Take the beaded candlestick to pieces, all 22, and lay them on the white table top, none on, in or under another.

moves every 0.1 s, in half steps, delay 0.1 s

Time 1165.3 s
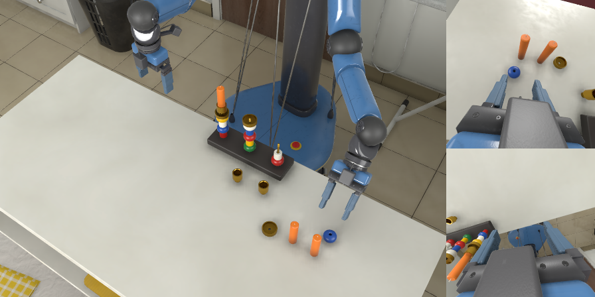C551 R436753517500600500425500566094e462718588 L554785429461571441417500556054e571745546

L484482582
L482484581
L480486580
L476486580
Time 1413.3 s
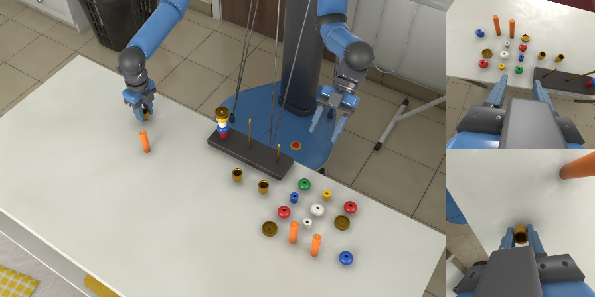C551 R420798525500600500441500419029e456722595 L551766474460570441417500556054e569755582

R500502500
R500502500
hold
R500500500
hold
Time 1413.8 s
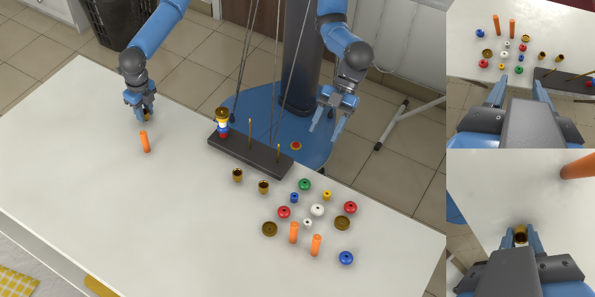C551 R420798525500600500441500419029e456721594 L551766474460570441417500556054e569755582

hold
hold
hold
hold
R500500500500500500521
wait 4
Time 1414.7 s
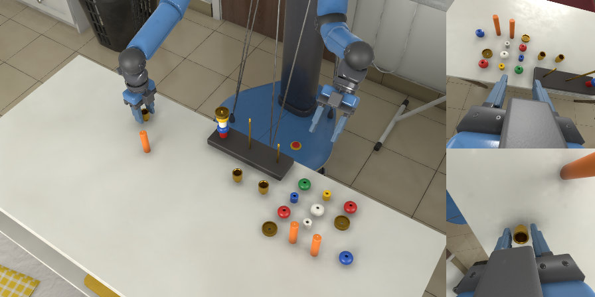C551 R420798525500600500441500419050e455721594 L551766474460570441417500556054e569755582

hold
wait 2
R501492503
R501480503
R502466501
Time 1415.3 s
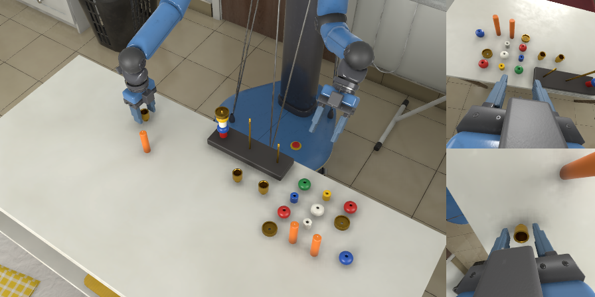C551 R420796525500600500441500419050e456722595 L551766474460570441417500556054e569755582

R503456499
R500452500
R496452500
R496464500
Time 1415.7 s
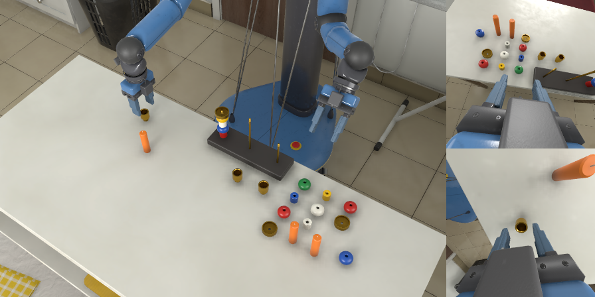C551 R420784525500600500441500419050e456724596 L551766474460570441417500556054e569755582

R500480500
R502492501
hold
hold
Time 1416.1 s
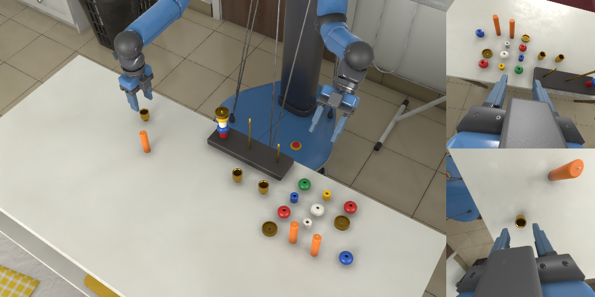C551 R420783525500600500441500419050e456724596 L551766474460570441417500556054e569755582

R509494500496506498500
R521488500494512495500
R530484498490520493500
R539480495489526492500
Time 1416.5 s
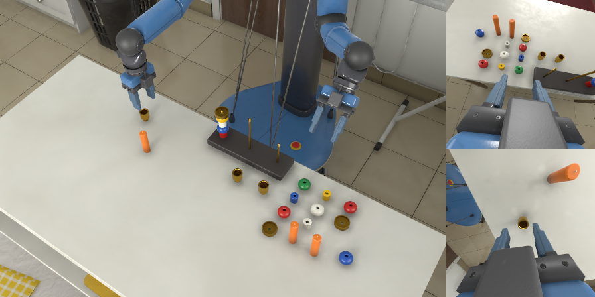C551 R424781525503600495433498425050e458727599 L551766474460570441417500556054e569755582

R543478496487530491500
R543480496487530491500
R543482496488528489500
R545482496488528489500
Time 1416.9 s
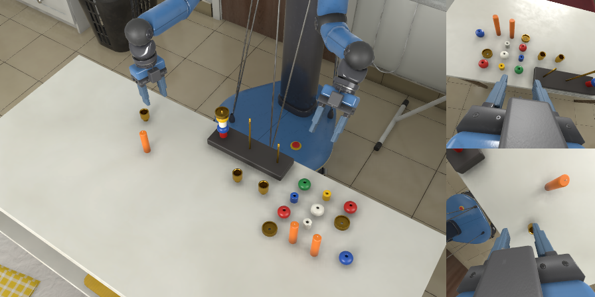C551 R434776524508598484418497442050e463733604 L551766474460570441417500556054e569755582

R546480495487530491500
R544480494487530491500
R542482493487528491500
R544484494487528491505
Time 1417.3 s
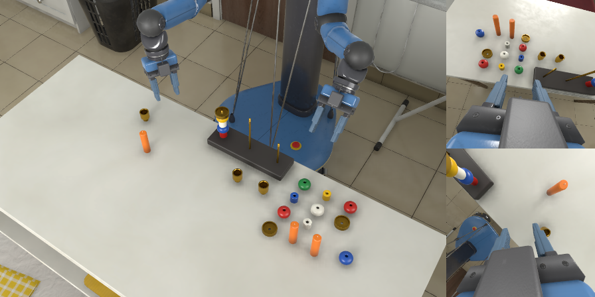C551 R443772522509596472407498463050e468738609 L551766474460570441417500556054e569755582

R548484491486526493500
R551482489481524497504
R557484487480526499500
R564486486480526499500
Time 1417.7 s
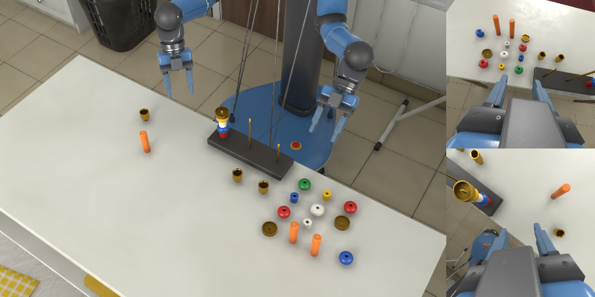C551 R455768520505591458401498483055e474744616 L551766474460570441417500556054e569755582

R567486484479526500500
R567488485479526500503
R564488486479526500500
R564486486478526500506
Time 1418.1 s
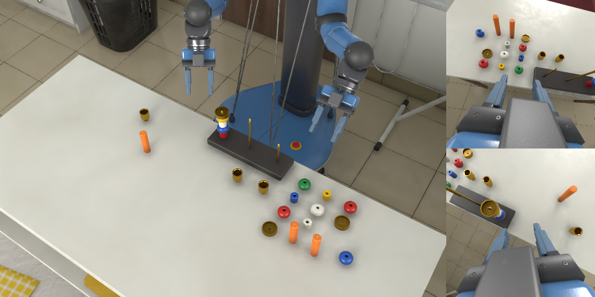C551 R470765516495583444400496504054e483747622 L551766474460570441417500556054e569755582

R564488486479524498500
R560490484480524499500
R549494476482524500500
R535502469484520501500
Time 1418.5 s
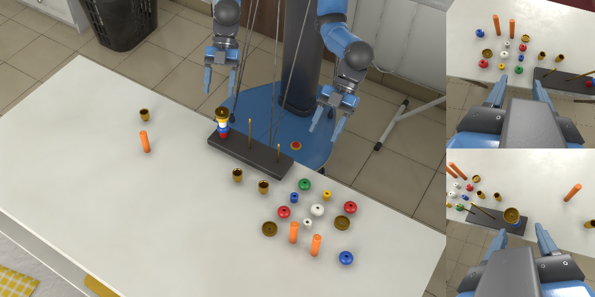C551 R483763512483574434403499524060e489749625 L551766474460570441417500556054e569755582

R517510464491510500500
R503516461497502501505
R491518461500500500500
R487516464
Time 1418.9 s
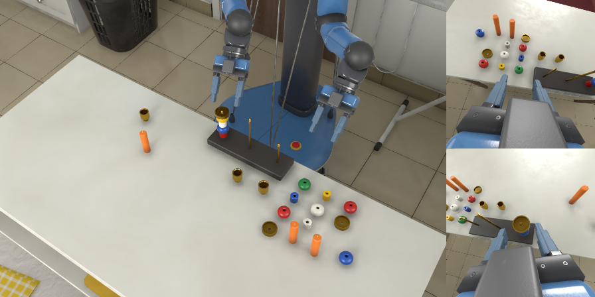C551 R484766503480571432404500528060e490747620 L551766474460570441417500556054e569755582

R490512472
R495508479500500500497
R498504490
hold
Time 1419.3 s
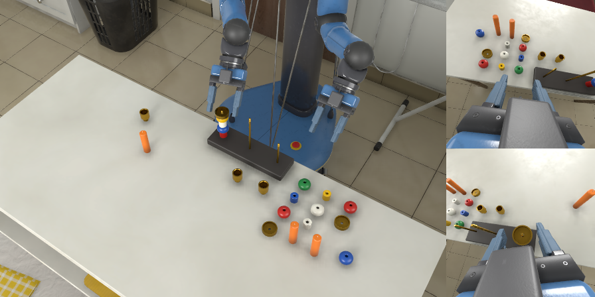C551 R483769499480571433404500528062e490745616 L551766474460570441417500556054e569755582

hold
R500500500
R500500500
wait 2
R497498501500500500497
R495496502500500500497
hold
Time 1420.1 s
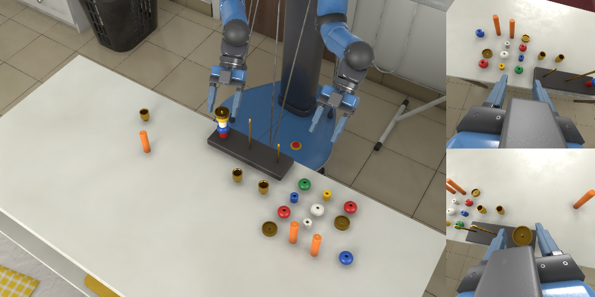C551 R482768499480571432404500528062e490745616 L551766474460570441417500556054e569755582

hold
R500500500500500500497
hold
R500500500500500500497
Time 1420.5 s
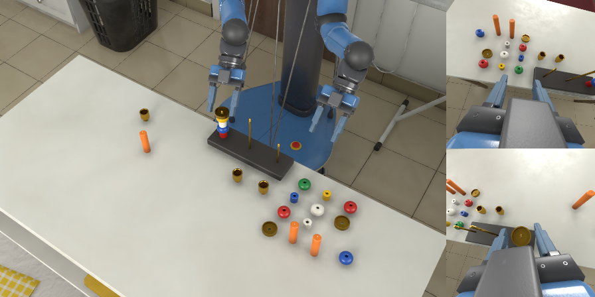C551 R482768499480571432404500528056e490745616 L551766474460570441417500556054e569755582

hold
R500498500500500500497
hold
R502500501500500500497
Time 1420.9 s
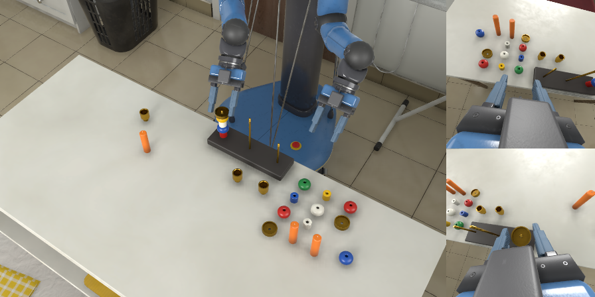C551 R482768499480571432404500528050e490745616 L551766474460570441417500556054e569755582

hold
R500500500500500500497
hold
R500498500500500500497
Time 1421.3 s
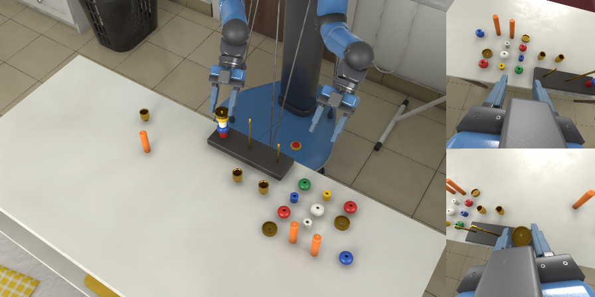C551 R482768499480571432404500528044e490745616 L551766474460570441417500556054e569755582

hold
R500500500500500500497
hold
R499500502500500500497
R499500502500500500497
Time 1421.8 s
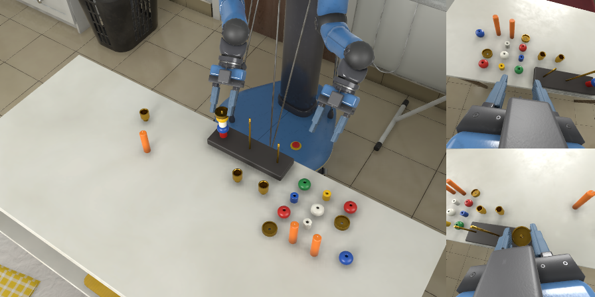C551 R482768499480571432404500528041e490745616 L551766474460570441417500556054e569755582

R500500500500500500497
R500500500500500500497
R500500500500500500497
R500500500500500500497
R500498500500500500497
R500490500500500500497
R500480500500500500497
R499468502500500500497
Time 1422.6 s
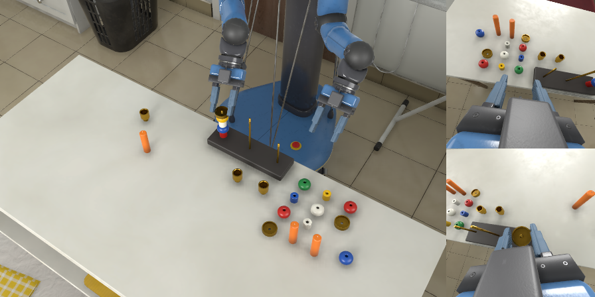C551 R482767499480571432404500528041e490745616 L551766474460570441417500556054e569755582

R496460503500500500497
R481464501500500500497
R462474498500500500497
R439488495500500500497
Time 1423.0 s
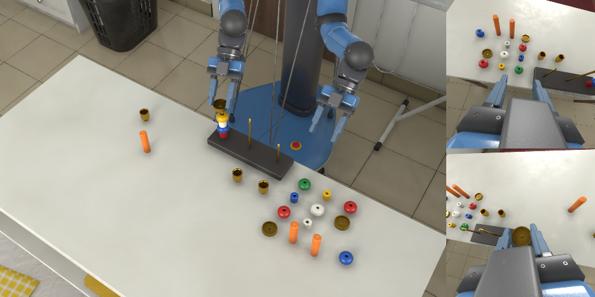C551 R479759499480571433404500528041e488744614 L551766474460570441417500556054e569755582

R423502496500500500497
R418516493500500500497
R421526490497502501497
R429540485497512501497
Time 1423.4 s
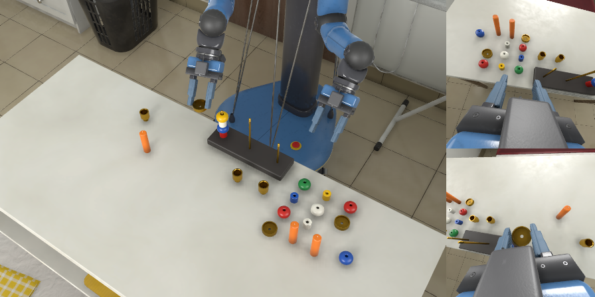C551 R462761497480571432404500528041e482743613 L551766474460570441417500556054e569755582

R439554479500520500500
R450564474500522500500
R462568473500520500500
R470568475500520500500
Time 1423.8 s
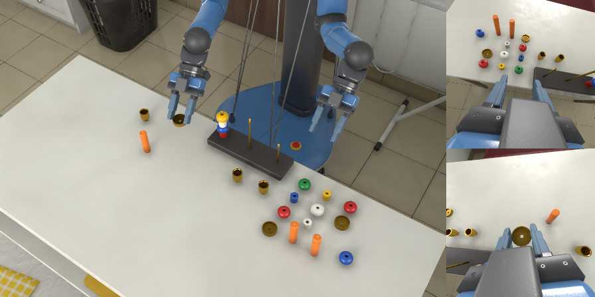C551 R449774492471571436409500541041e479740608 L551766474460570441417500556054e569755582

R475564478500518500500
R482554484499512502500
R486546488499506502500
R495544493
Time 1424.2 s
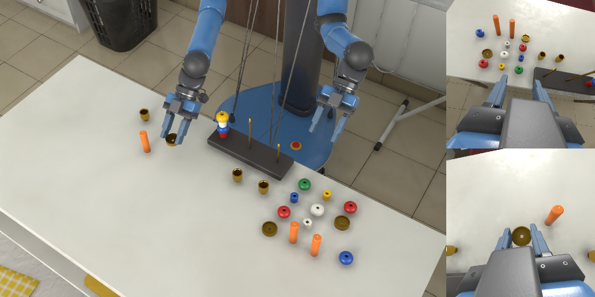C551 R444788488463571439414500551041e478735601 L551766474460570441417500556054e569755582

R499542497
R503532499
R502522501
R501510503
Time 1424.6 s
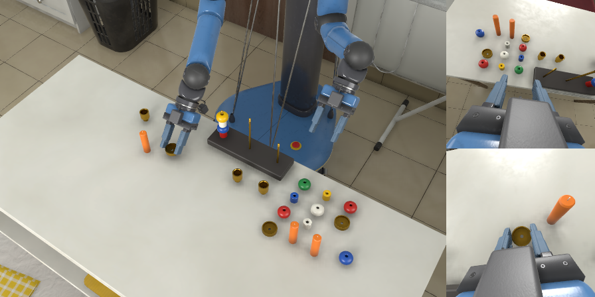C551 R443796487463570439414500552041e478732598 L551766474460570441417500556054e569755582

hold
hold
hold
R500500500
R500502500
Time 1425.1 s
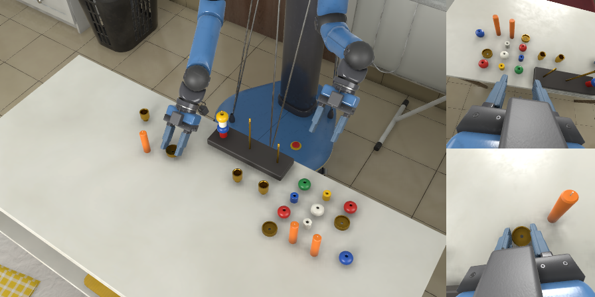C551 R443797487463571439414500552041e478733599 L551766474460570441417500556054e569755582

R500504500
R499504502
R499502502
R499502502
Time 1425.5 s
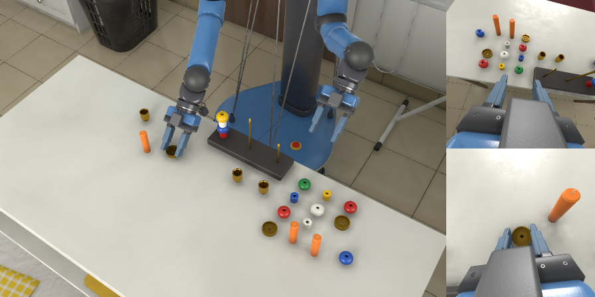C551 R443798488463570439414500552041e477732598 L551766474460570441417500556054e569755582

R500502500
R500502500
hold
R500500500
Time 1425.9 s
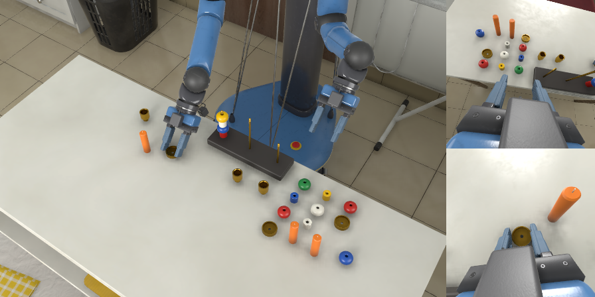C551 R443799488463571439414500552041e477732598 L551766474460570441417500556054e569755582

R500502500
R500502500500500500497
R500500500500500500497
R500500500500500500497
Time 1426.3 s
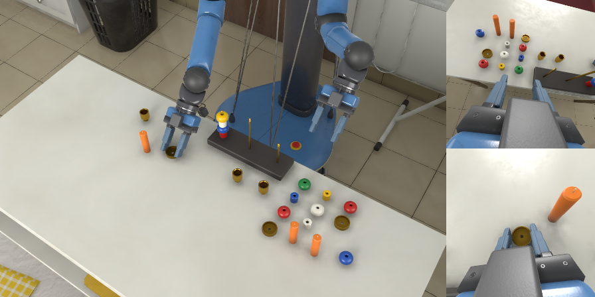C551 R443799487463570439414500552041e477732598 L551766474460570441417500556054e569755582

R500500500500500500497
R500500500500500500497
R499500502500500500497
R499500502500500500497
R500500500500500500517
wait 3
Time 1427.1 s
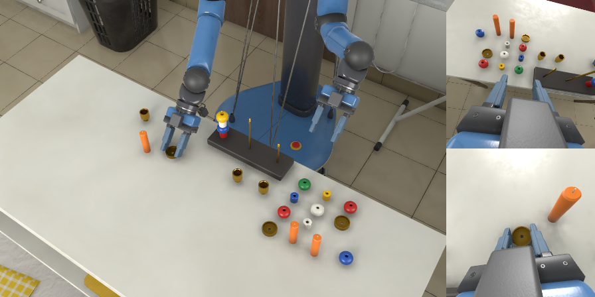C551 R443799487463570439414500552046e477732598 L551766474460570441417500556054e569755582

hold
hold
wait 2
R503492504
R505486507501500498500
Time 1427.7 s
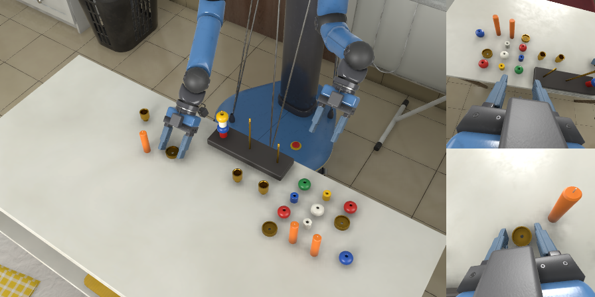C551 R443798487463570439414500552058e477732598 L551766474460570441417500556054e569755582

R505474512
R506464514
R509460518
R510462519
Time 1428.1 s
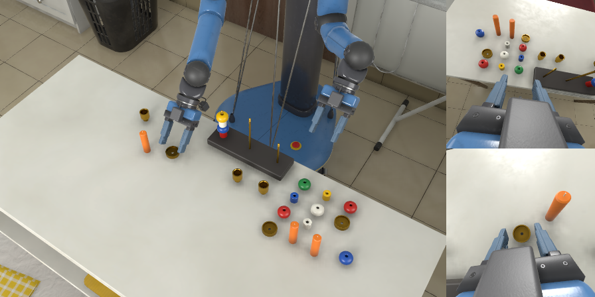C551 R444792490464571440414500552058e479737604 L551766474460570441417500556054e569755582

R507472513
R503482506
R503492504
hold
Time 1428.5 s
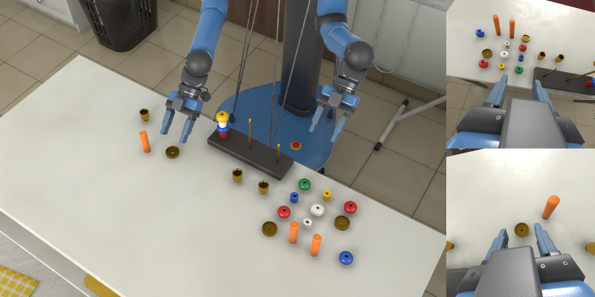C551 R446787493464571439414500552058e480739607 L551766474460570441417500556054e569755582

hold
R506494505
R514486512500496500500
R526474523500492500500
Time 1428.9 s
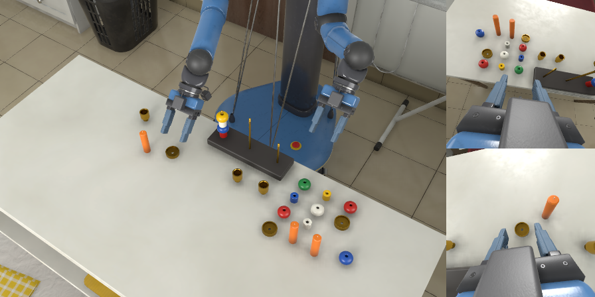C551 R447786494464571439414500551058e480740609 L551766474460570441417500556054e569755582

R536466535499490502500
R547458543499488502500
R557456546500488500500
R566460542500486500500
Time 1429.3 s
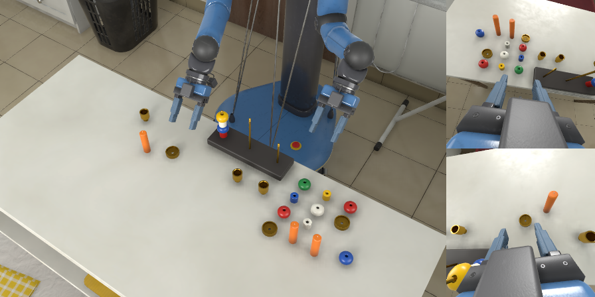C551 R456778502469570436410500544058e484746619 L551766474460570441417500556054e569755582

R574466535500486500500
R578472528500488500500
R580476524500488500500
R576484515500488500500
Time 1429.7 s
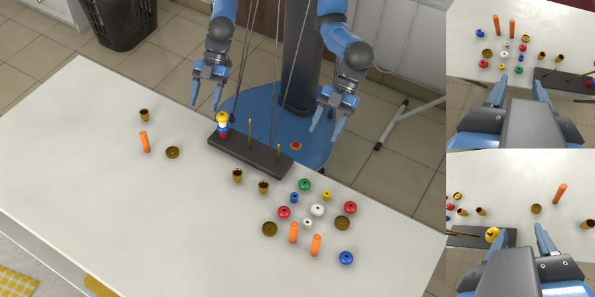C551 R473770509475570433406500535058e488749626 L551766474460570441417500556054e569755582

R565494500501488498500
R538506479
R512516464500498500500
R496522460
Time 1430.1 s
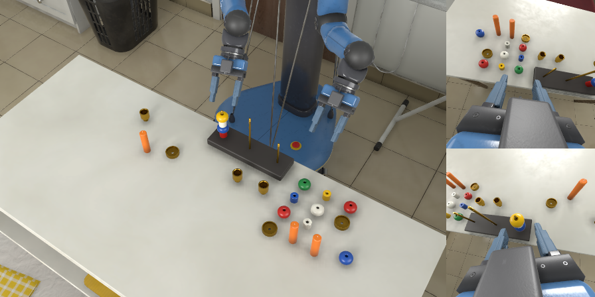C551 R484771506480571432404500529058e490748623 L551766474460570441417500556054e569755582

R491520461
R493514471
R496508482
R498502490
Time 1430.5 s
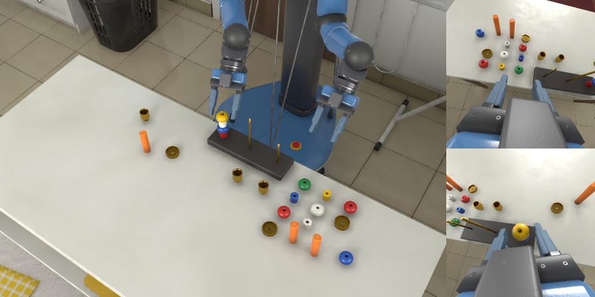C551 R482774500480571432404500529058e490746618 L551766474460571441417500556054e569755582

hold
hold
R498498499500500500496
R496496498
hold
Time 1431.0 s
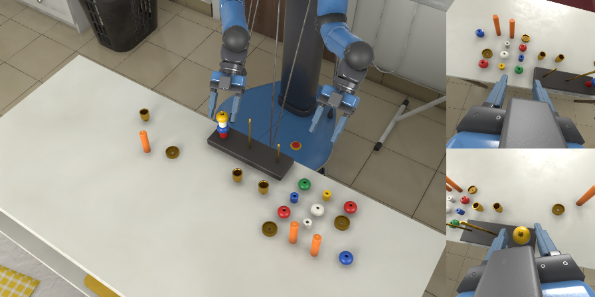C551 R482774499480570432404500529058e490745617 L551766474460570441417500556054e569755582

R498498499500500500497
R500498500500500500497
R500500500500500500497
R500500500500500500497
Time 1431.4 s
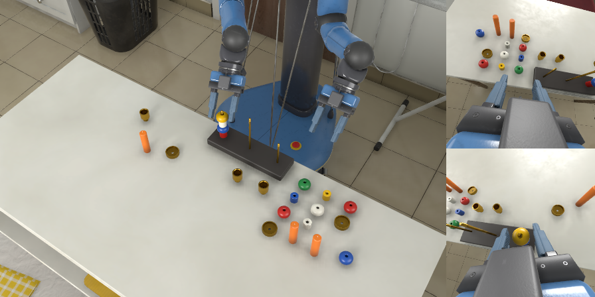C551 R482774498480571432404500528049e490745617 L551766474460570441417500556054e569755582

R500500500500500500497
R500498500500500500497
R500498500500500500497
R500500500500500500497
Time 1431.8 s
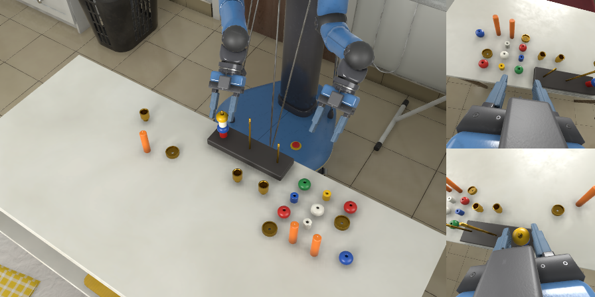C551 R482774498480571432404500528043e490745617 L551766474460570441417500556054e569755582

R500500500500500500497
R500500500500500500497
R500498500500500500497
R500498500500500500497
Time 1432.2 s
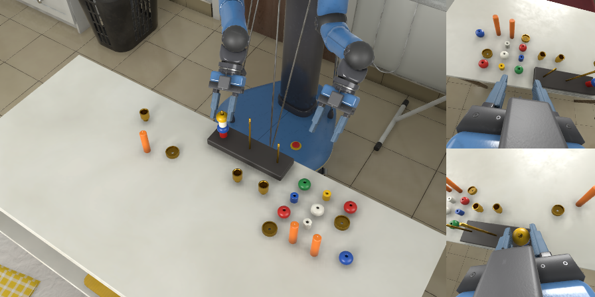C551 R482774498480571432404500528037e490745617 L551766474460570441417500556054e569755582

R502500501500500500497
R501500503500500500497
R499500502500500500497
hold
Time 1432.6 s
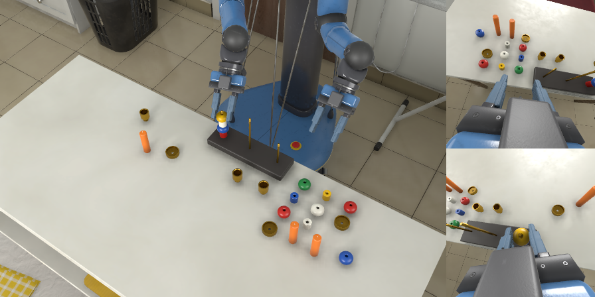C551 R482774498480571432404500528034e490745617 L551766474460570441417500556054e569755582

R499500502500500500497
R500500500500500500497
R500500500500500500497
R499500502500500500497
R499500502500500500497
R499498502502500501497
R500490500502500501497
R500478500500500500497
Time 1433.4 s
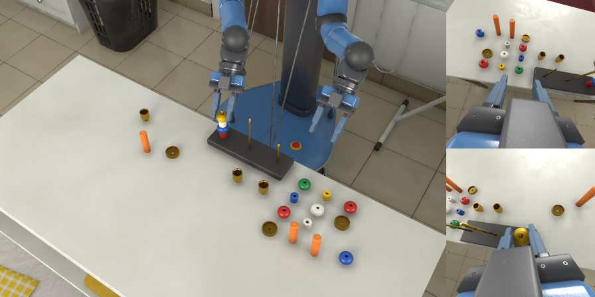C551 R482773498480571433404500528034e490745617 L551766474460571441417500556054e569755582

R500464500498500499497
R500458500500500500497
R499456502500500500497
R497456501500500500497
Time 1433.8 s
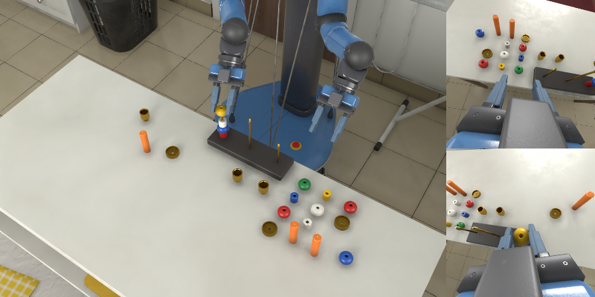C551 R482765498480571432404500528034e490744615 L551766474460570441417500556054e569755582

R488460501500500500497
R476464503500500500497
R454478510500500500497
R436494514500500500497
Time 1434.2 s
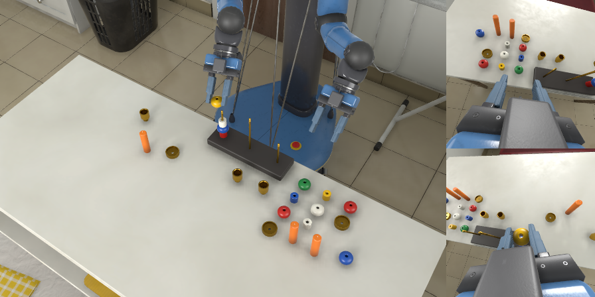C551 R476757499480571432404500528034e488744614 L551766474460570441417500556054e569755582

R423506518
R417510520
R419520516500504500500
R422532511499508502500
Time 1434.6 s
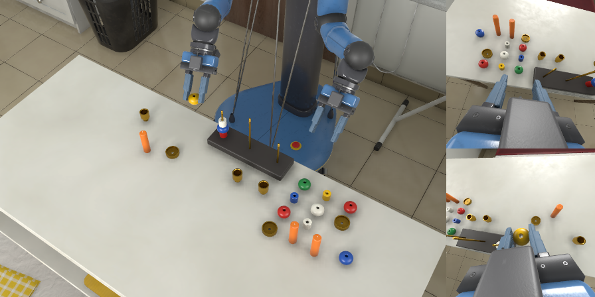C551 R458760503480571432404500529034e482745617 L551766474460570441417500556054e569755582

R424548507499514502500
R428560503500518500500
R435566500500520500500
R440566498500518500497
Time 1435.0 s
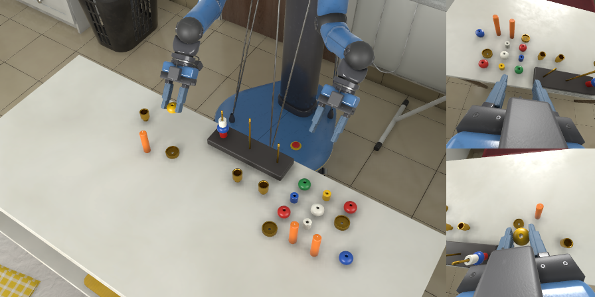C551 R442773504471571435409500541034e478745618 L551766474460570441417500556054e569755582

R444562500500518500497
R451558499499518502497
R464552499499512502497
R481548501500506500497
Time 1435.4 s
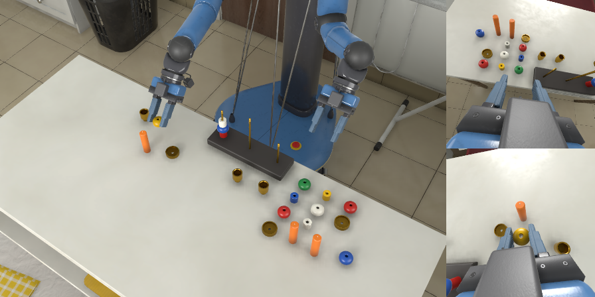C551 R431786504464571439414500551034e475744616 L551766474460570441417500556054e569755582

R495546502
R500542500
R503534499
R504522500
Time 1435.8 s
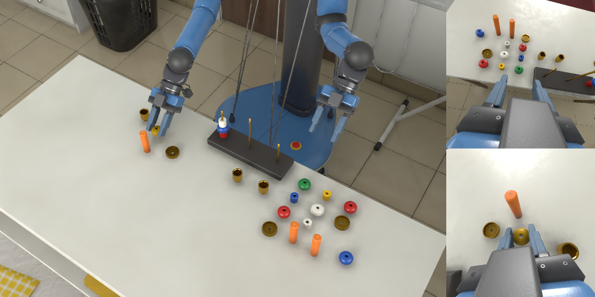C551 R431796504463571440415500552034e475743615 L551766474460570441417500556054e569755582

R504512502
hold
hold
R500498500
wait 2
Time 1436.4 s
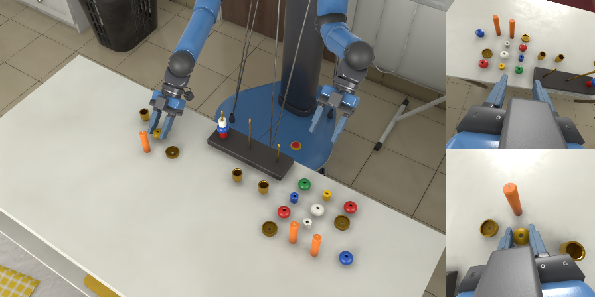C551 R431797504463571440415500552034e475743615 L551766474460570441417500556054e569755582

hold
R500500500
R502502501
hold
R502502501
R503502499
